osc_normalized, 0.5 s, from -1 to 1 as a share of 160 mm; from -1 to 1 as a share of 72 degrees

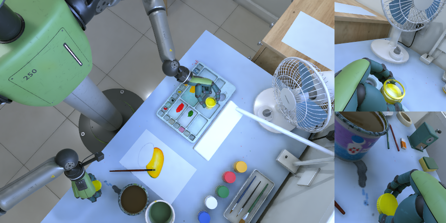R 341 -242 44, 0 0 -100, 84 -54 0, 36, tips 15 21 124, 24 71 125, 6 73 125, -10 43 56, -22 42 51. L 484 318 77, 75 -38 -54, -49 -87 -6, 37, tips 15 -20 124, 23 -71 125, 6 -73 125, -10 -43 56, -22 -42 51. Camera 532 -7 1066, -16 18 -97, 77 64 -1

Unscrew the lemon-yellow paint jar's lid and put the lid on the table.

[-0.015, -0.020, -0.152, 0.003, 0.001, -0.041, 0.57, 0.007, 0.001, -0.006, 0.000, 0.000, 0.000, 0.000, 0.000, 0.000, 0.000, 0.000, 0.000, 0.000, 0.000, 0.000, 0.004, 0.030, -0.001, 0.005, 0.006, 0.014, 0.53, 0.000, 0.000, 0.000, 0.000, 0.000, 0.000, 0.000, 0.000, 0.000, 0.000, 0.000, 0.000, 0.000, 0.000, 0.000]
